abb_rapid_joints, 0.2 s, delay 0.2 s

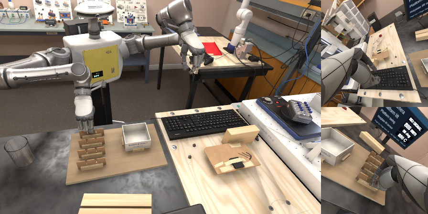R joints 84 77 -64 127 -116 96 -86, 533 -265 59, 8 -3 -100, 89 -45 8, 0, tips 17 42 134, 18 61 135, 7 47 81, -11 44 72. L joints 99 51 -51 97 76 -102 64, 675 131 308, 0 0 -100, -100 0 0, 9, tips 16 -32 134, 17 -69 135, 7 -47 81, -11 -43 72. Torso joints 624. Base. Camera 1118 -436 657, -56 55 -62, 64 76 9
T_ROB_R: MoveAbsJ [83.6,77.0,-64.1,127.1,-115.8,95.5,-86.4], vmax, fine, tool0;
T_ROB_R: g_MoveTo 0.0;
T_ROB_R: Set_thumb [17.1,42.0,134.5];
T_ROB_R: Set_index [17.8,60.9,135.4];
T_ROB_R: Set_middle [6.7,47.2,80.7];
T_ROB_R: Set_ring [-11.0,43.7,71.7];
T_ROB_L: MoveAbsJ [99.2,51.2,-50.9,97.3,76.0,-102.2,63.6], vmax, fine, tool0;
T_ROB_L: g_MoveTo 9.1;
T_ROB_L: Set_thumb [15.6,-32.4,134.0];
T_ROB_L: Set_index [16.7,-68.6,135.2];
T_ROB_L: Set_middle [6.6,-46.8,80.6];
T_ROB_L: Set_ring [-10.6,-43.5,71.8];
Set_torso [623.7];
Set_base [0.0,0.0,0.0];

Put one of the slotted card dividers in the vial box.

T_ROB_R: MoveAbsJ [84.4,77.3,-63.5,126.8,-114.7,96.0,-87.1], vmax, fine, tool0;
T_ROB_R: g_MoveTo 0.1;
T_ROB_R: Set_thumb [17.2,49.1,132.9];
T_ROB_R: Set_index [17.9,54.9,133.9];
T_ROB_R: Set_middle [6.7,47.2,78.6];
T_ROB_R: Set_ring [-11.0,43.7,69.7];
T_ROB_L: g_MoveTo 8.6;
T_ROB_L: Set_thumb [15.4,-32.6,133.9];
T_ROB_L: Set_index [16.5,-69.2,135.3];
T_ROB_L: Set_middle [6.5,-46.8,79.9];
T_ROB_L: Set_ring [-10.6,-43.2,71.2];
Set_base [0.0,-0.1,0.0];
